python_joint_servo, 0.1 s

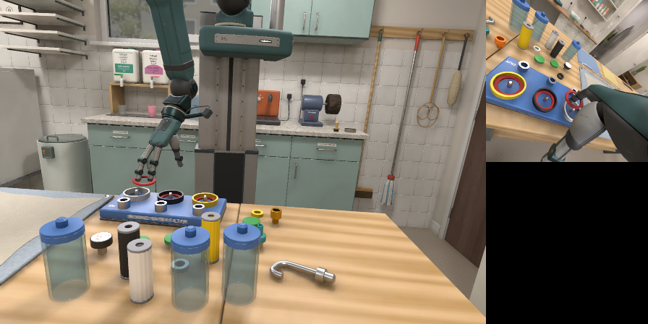R joints 32 75 123 -51 0, 369 -175 88, -7 4 -100, 85 -53 -8, 96, tips 15 -13 123, 20 111 122, 5 136 116. Torso joints 980. Base. Camera 1137 -35 325, -96 9 -26, 8 100 5
arm.servo_j([0.558, 1.316, 2.154, -0.892, 0.000])
arm.gripper.move(0.096)
arm.move_thumb(0.015, -0.013, 0.123)
arm.move_index(0.020, 0.111, 0.122)
arm.move_middle(0.005, 0.136, 0.116)
torso.move(0.980)
base.move(0.000, 0.000, 0.000)

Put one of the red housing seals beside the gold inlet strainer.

arm.servo_j([0.425, 1.283, 2.185, -0.889, 0.002])
arm.move_index(0.020, 0.108, 0.123)
arm.move_middle(0.004, 0.138, 0.115)
